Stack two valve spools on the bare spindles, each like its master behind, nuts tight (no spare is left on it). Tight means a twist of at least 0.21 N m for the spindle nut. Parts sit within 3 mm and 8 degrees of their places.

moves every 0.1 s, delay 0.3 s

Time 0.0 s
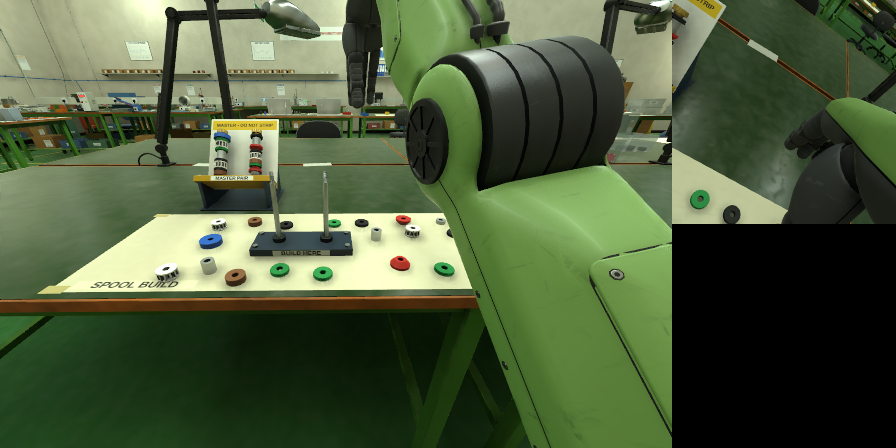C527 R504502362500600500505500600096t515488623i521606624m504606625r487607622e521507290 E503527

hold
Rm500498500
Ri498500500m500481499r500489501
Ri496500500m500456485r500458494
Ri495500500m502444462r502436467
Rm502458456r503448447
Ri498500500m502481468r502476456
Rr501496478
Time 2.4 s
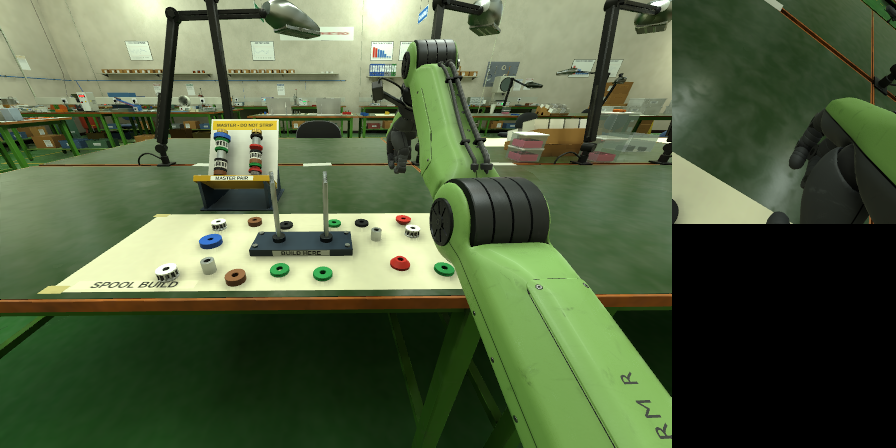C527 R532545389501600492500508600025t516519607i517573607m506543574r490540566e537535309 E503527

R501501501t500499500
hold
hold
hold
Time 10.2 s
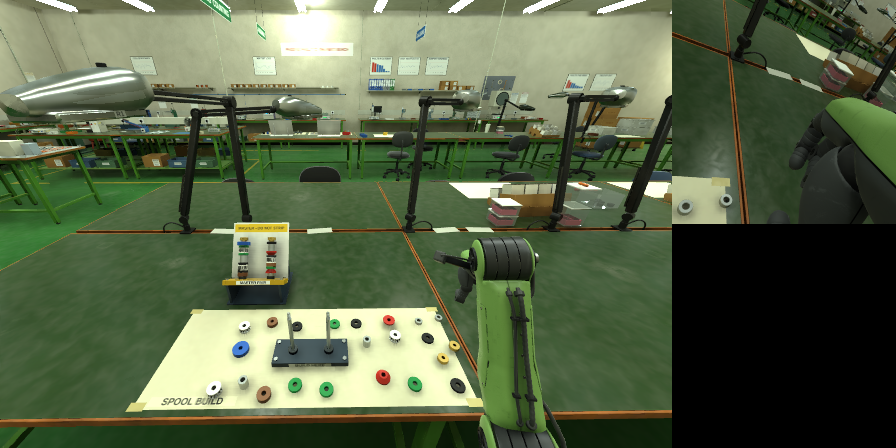C527 R568601358501599517547485587025t516519606i516574607m506543574r490540566e562618288 E503527

R500482500e500481499
R500483500e500482498
R500487500e500484496
R500493500
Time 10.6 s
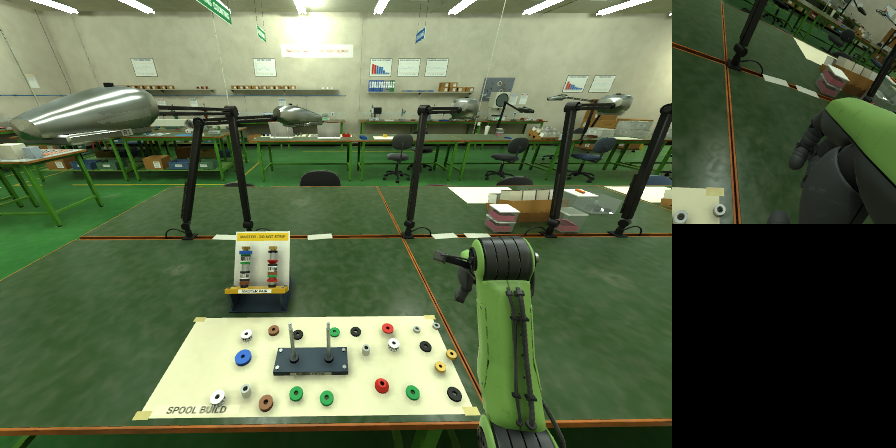C527 R568601358501599517547485587025t516519606i516574607m506543574r490540566e562617288 E503527

hold
R500500500
hold
hold
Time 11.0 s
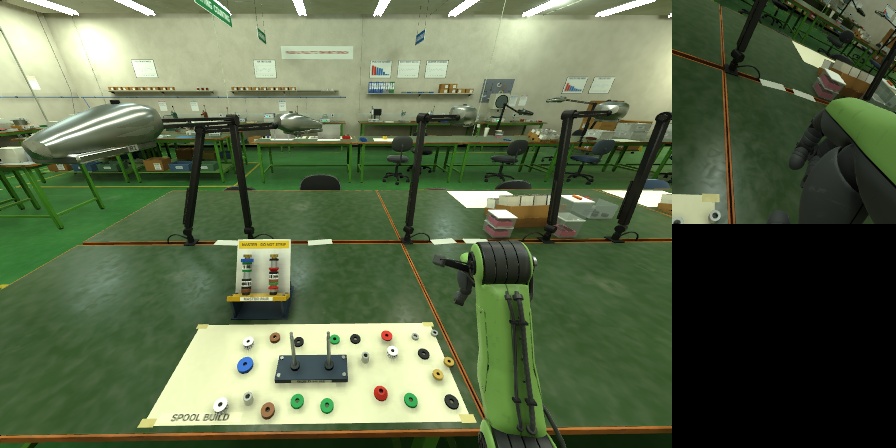C527 R568603358501599517547485587025t516519606i516574607m506543574r490540566e562619287 E503527

hold
B500500502
B500500506
B500500512
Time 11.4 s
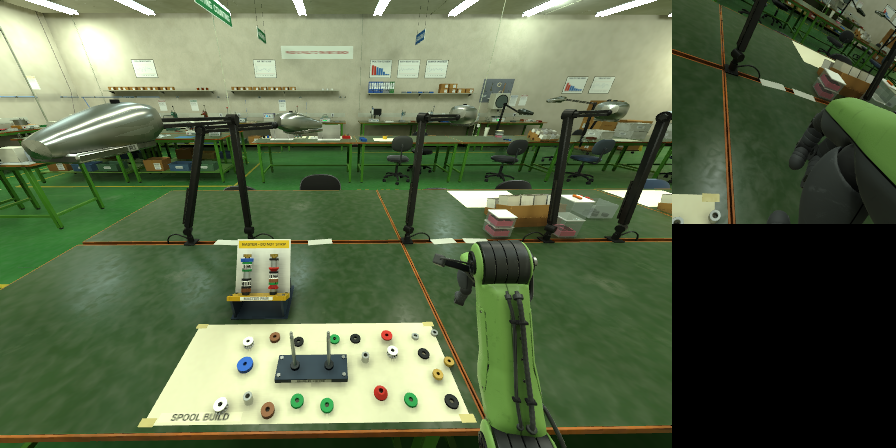C527 R568602358501599517547485587025t516519606i516574607m506543574r490540566e562619287 E503527

B500500518
B500500523
R499500500 B500500529
B500500535
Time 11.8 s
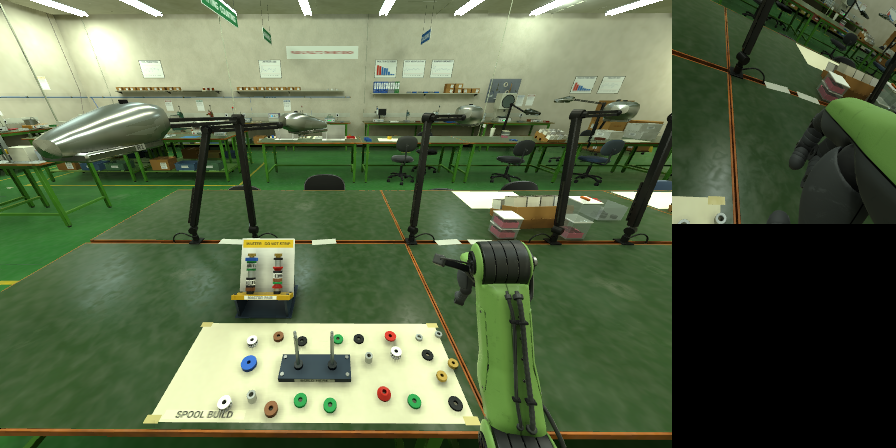C527 R568602358501599517547485587025t516519606i516574607m506543574r490540566e562619287 E503527

B500500540
R499499501 B500500544
B500500549
B500500555
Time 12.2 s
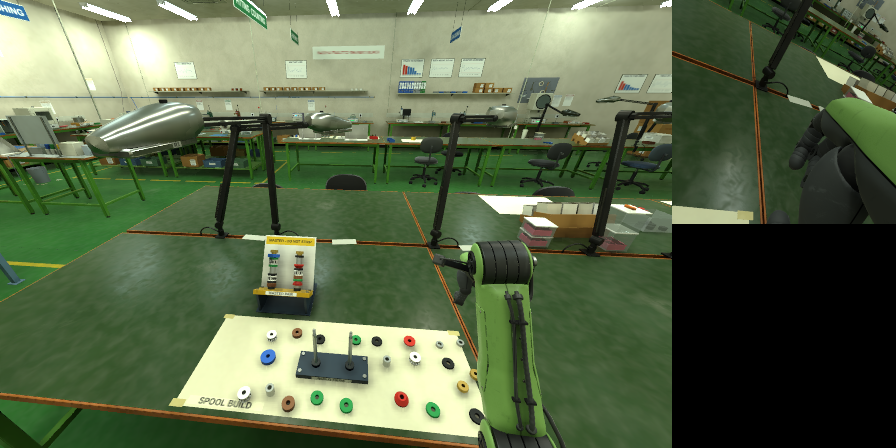C527 R568602358500599517547485587025t516519606i516574607m506543574r490540566e562619287 E503527

R499500500 B500500559
B500500562
B500500566
B500500570
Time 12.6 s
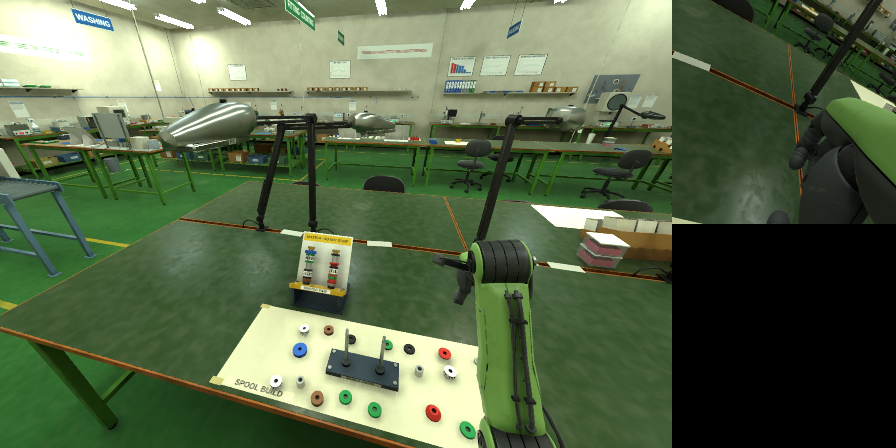C527 R567602358500599517547485587025t516519606i516574607m506543574r490540566e562618287 E503527

B500500574
B500500576
B500500578
R499500500 B500500580
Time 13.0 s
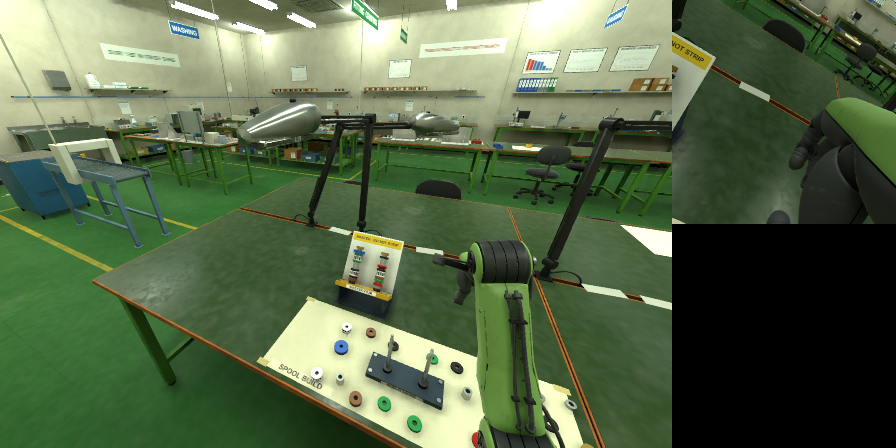C527 R567602358500599517547485587025t516519606i516574607m506543574r490540566e564618285 E503527

R499500500500499500500 B500500582
B500500584
R499499500500500500500 B500500585
B500500586
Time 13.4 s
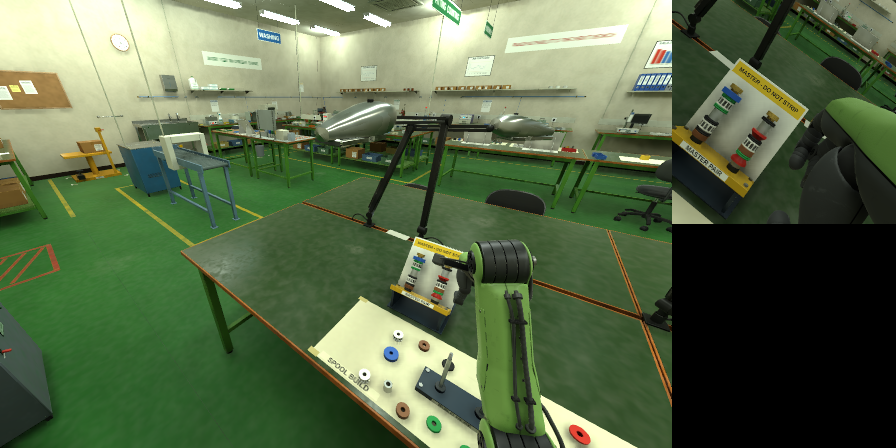C527 R567602358500599517546485587025t516519606i516574607m506543574r490540566e562619287 E503527

B500500586
R500500500 B500500585
B500500584
B500500583
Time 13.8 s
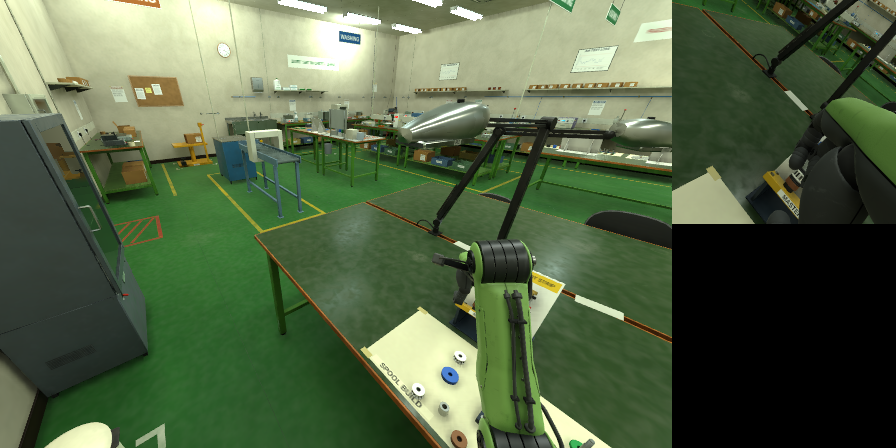C527 R567602358500599517546485587025t516519606i516574607m506543574r490540566e562618287 E503527

B500500582
B500500580
B500500578
B500500575
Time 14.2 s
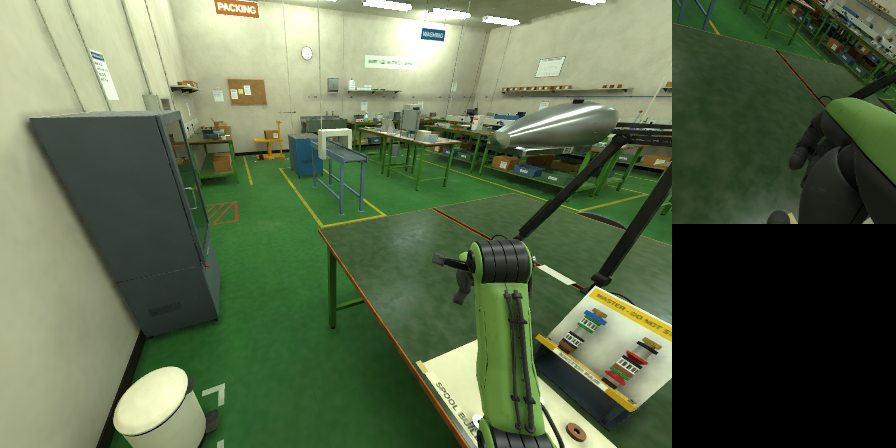C527 R567602358500599517546485587025t516519606i516574607m506543574r490540566e562618287 E503527

B500500572
B500500569
B500500565
B500500561
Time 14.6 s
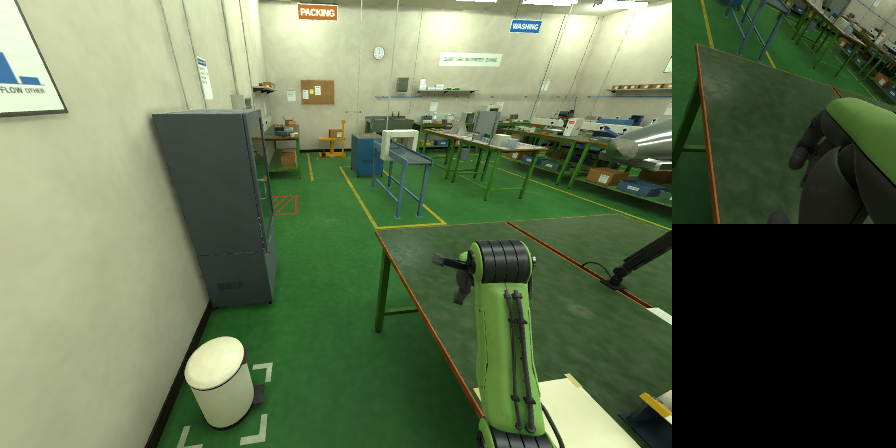C527 R567602358500599517546485587025t516519606i516574607m506543574r490540566e564618285 E503527

B500500556
B500500552
R500500499 B500500548
B500500542
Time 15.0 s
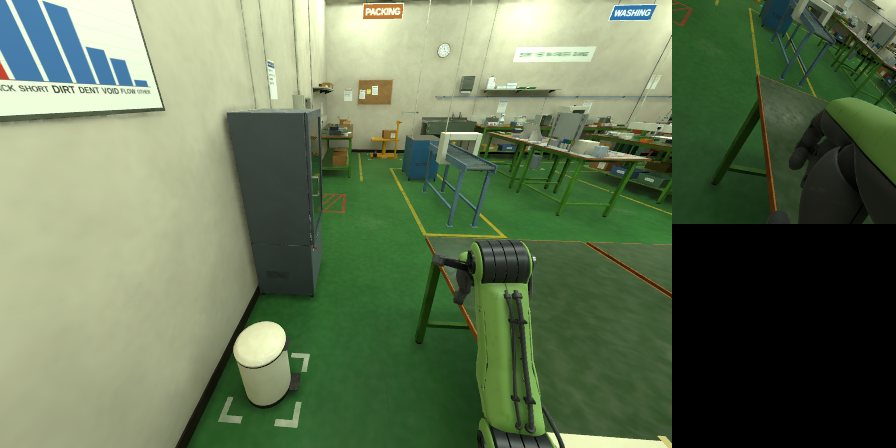C527 R567602358500599517546485587025t516519606i516574607m506543574r490540566e563618286 E503527

B500500537
B500500532
R501500500 B500500527
B500500521
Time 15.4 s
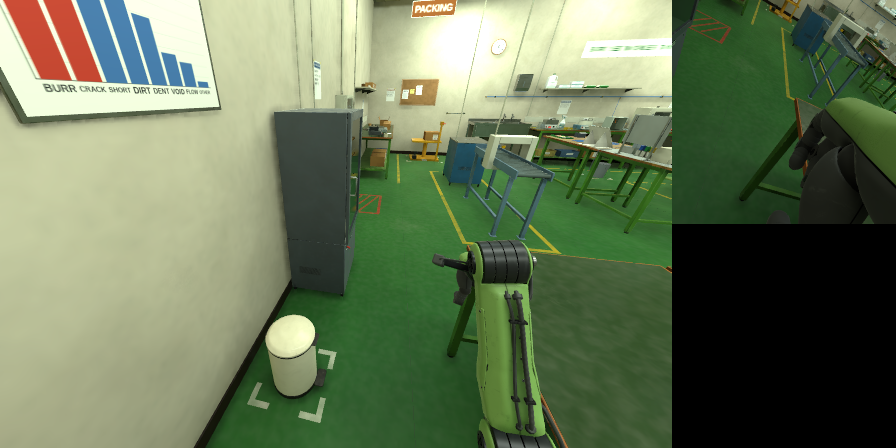C527 R567602358501599517546485587025t516519606i516574607m506543574r490540566e562619287 E503527

B500500515
R500499499500500500500 B500500509
B501500504
B507500500
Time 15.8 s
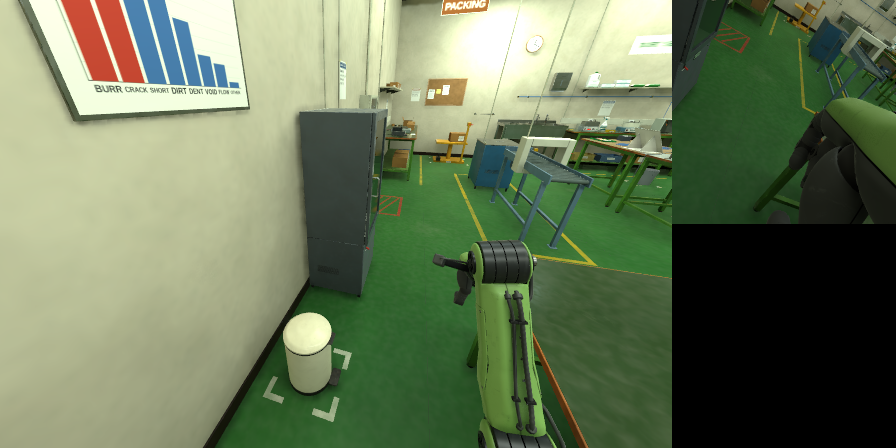C527 R568602358501599517547485587025t516519606i516574607m506543574r490540566e562619287 E503527

B519500499
B533500499
R500503505 B545500500
B554500500
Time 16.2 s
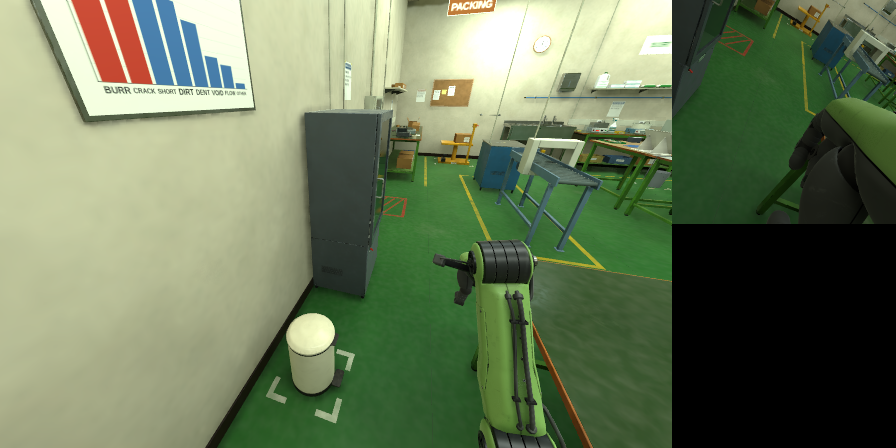C527 R568602358501599517547485587025t516519606i516574607m506543574r490540566e562619289 E503527

B559500500
R500500500 B561500499
B560500499
B555500500
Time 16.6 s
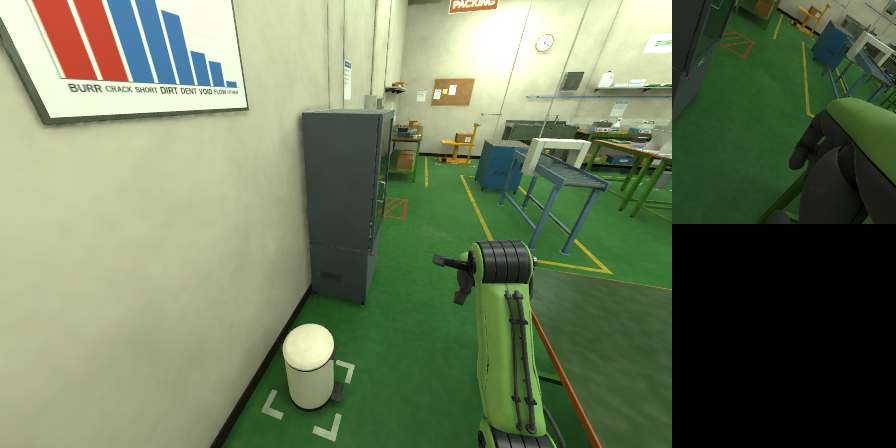C527 R568602358501599517547485587025t516519606i516574607m506543574r490540566e562618284 E503527

B547500500
B537500500
B525500500
B511500500
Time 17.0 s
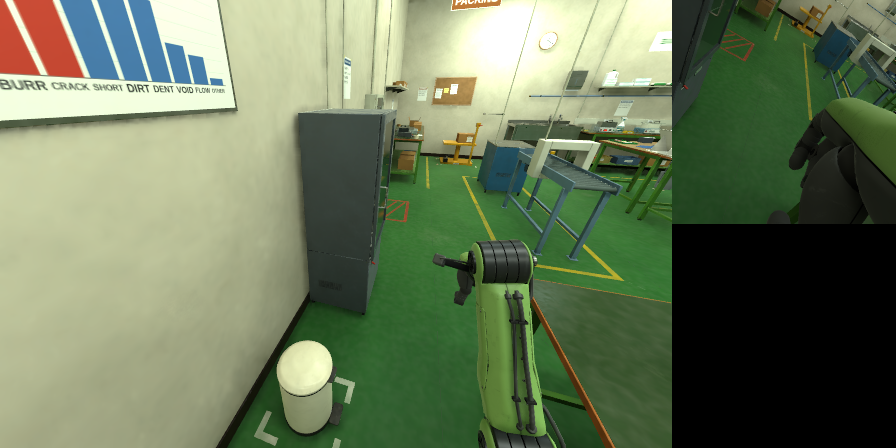C527 R568603358501599516547485587025t516519606i516574607m506543574r490540566e562618286 E503527

B502500497
B499500491
B499500483
B499500475
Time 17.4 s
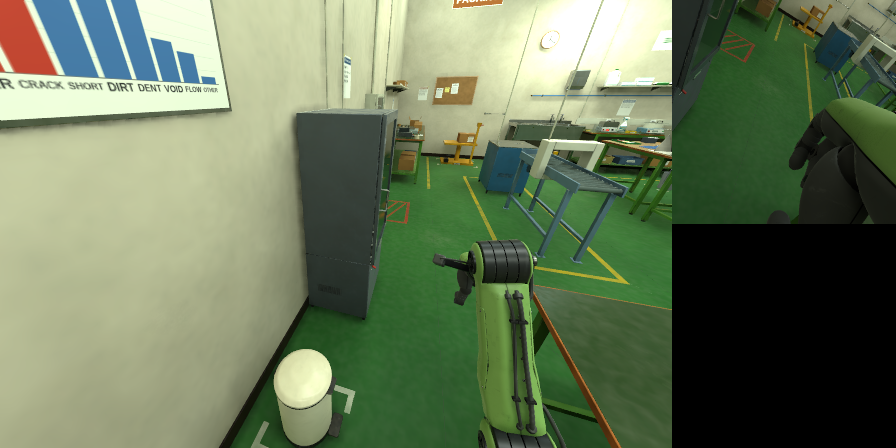C527 R568602358501599516547485587025t516519606i516574607m506543574r490540566e562618287 E503527

R501501501 B500500468
B500500462
B500500456
R500500499 B500500450
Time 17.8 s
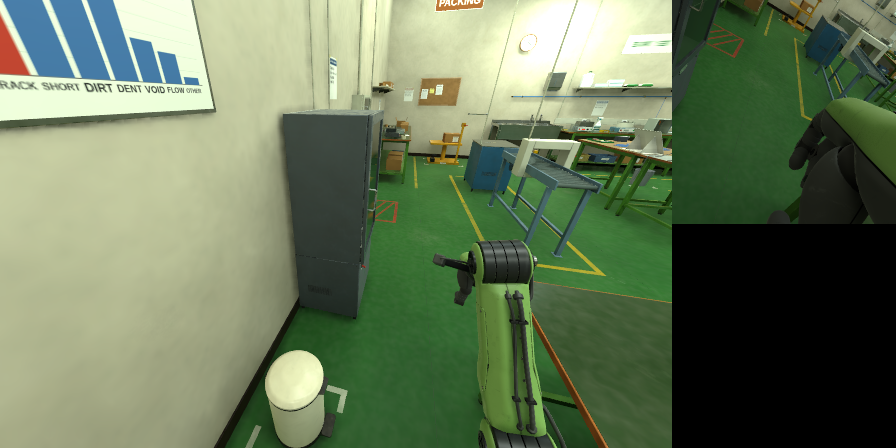C527 R568602358501599516547485587025t516519606i516574607m506543574r490540566e561618288 E503527

B500500443
R501499499500501500500 B500500438
R501499499 B500500434
B500500430
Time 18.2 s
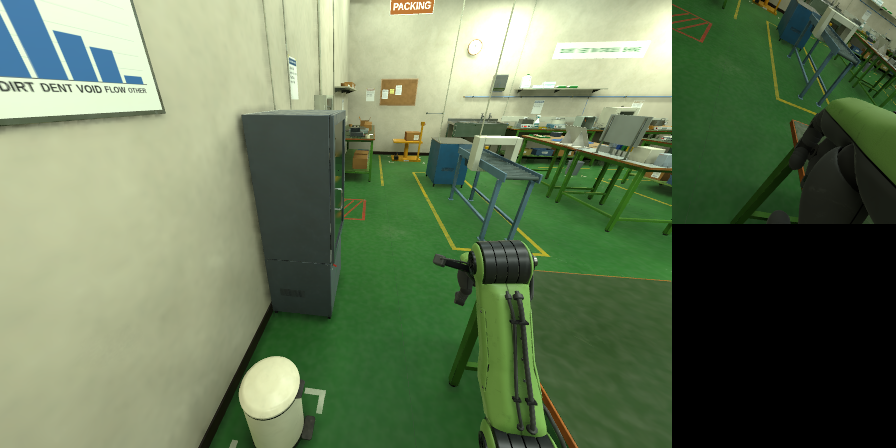C527 R568602358501599516547485587025t516519606i516574607m506543574r490540566e562619287 E503527

B500500426
R500500500 B500500423
B500500420
B500500418
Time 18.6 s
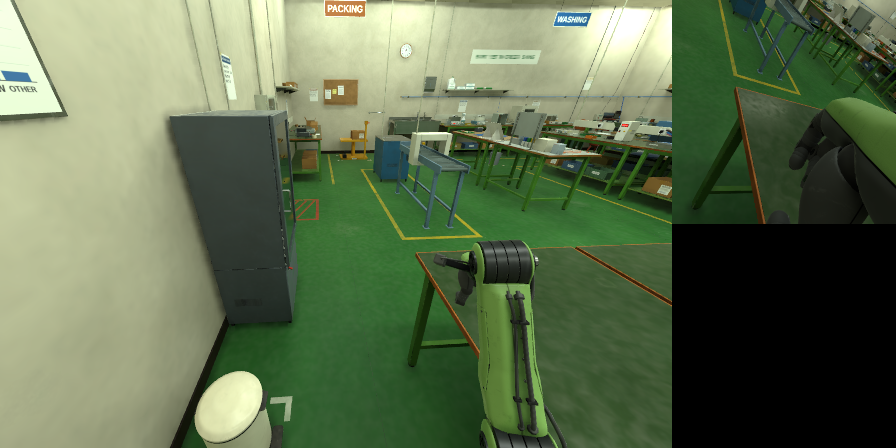C527 R568602358501599517547485587025t516519606i516574607m506543574r490540566e562618287 E503527

B500500417
B500500417
B500500417
B500500417
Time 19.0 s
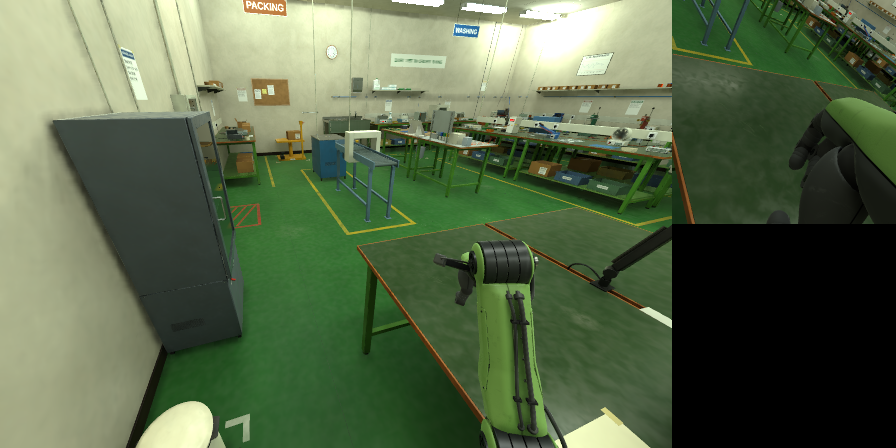C527 R568602358501599516547485587025t516519606i516574607m506543574r490540566e562618287 E503527

B500500418
B500500420
B500500423
B500500427
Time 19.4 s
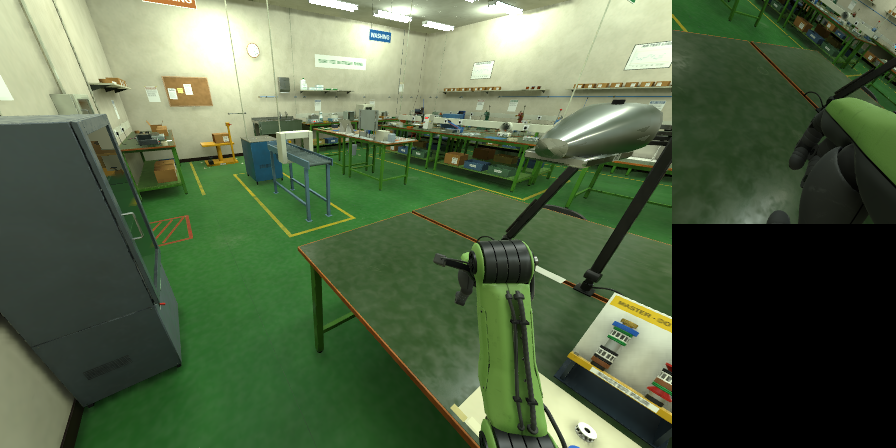C527 R568602358501599517547485587025t516519606i516574607m506543574r490540566e562618287 E503527

B500500430
B500500434
B500500439
R500500500500500500500 B500500445
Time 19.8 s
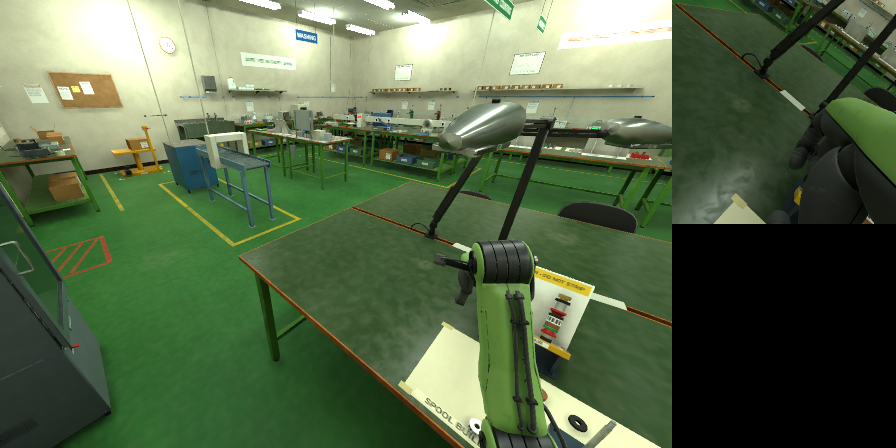C527 R568602358501599517547485587025t516519606i516574607m506543574r490540566e562618287 E503527

R499500500 B500500451
B500500456
B500500463
B500500470
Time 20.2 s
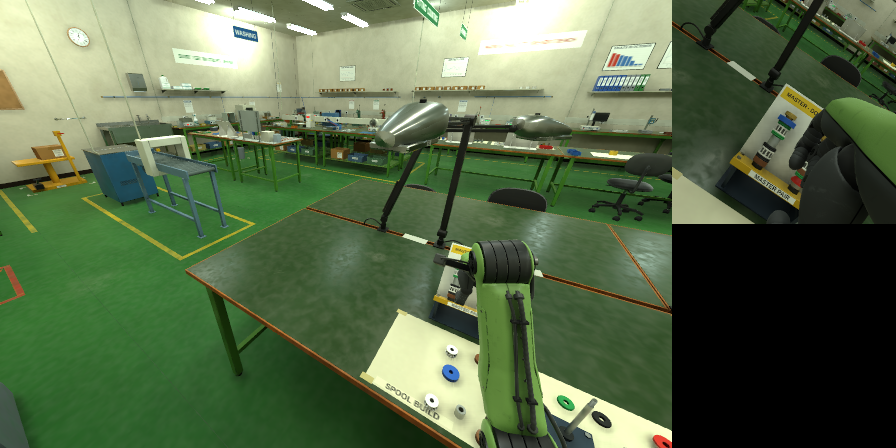C527 R568602358501599517547485587025t516519606i516574607m506543574r490540566e562618287 E503527

B500500477
R499500501 B500500483
B500500491
hold
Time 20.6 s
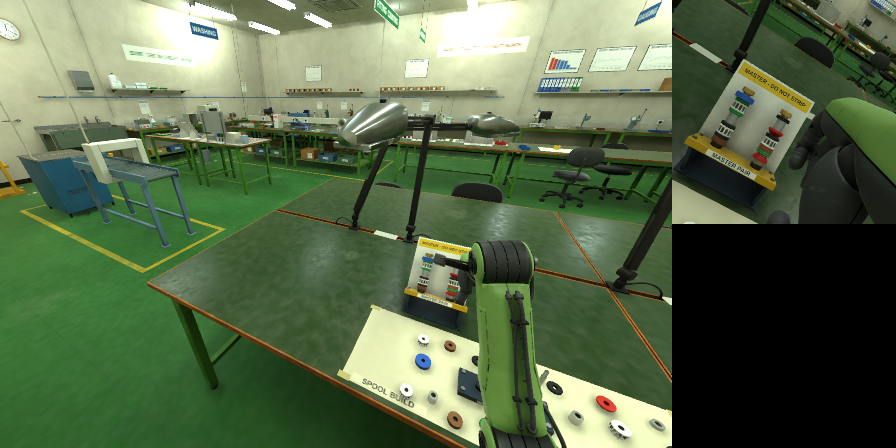C527 R568602358501599517547485587025t516519606i516574607m506543574r490540566e562618287 E503527

hold
B500500500 E499501
E484516
E457542
E432568
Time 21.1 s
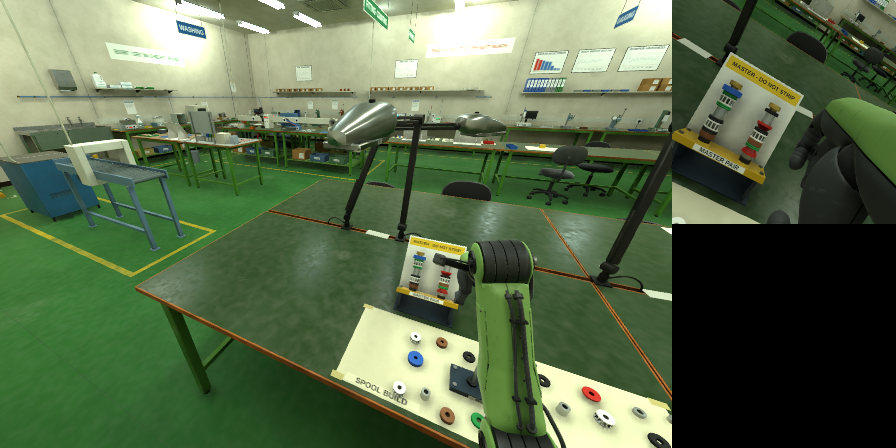C527 R568602358500599517547485587025t516519606i516574607m506543574r490540566e562618287 E503527

E423577
E437562
hold
hold
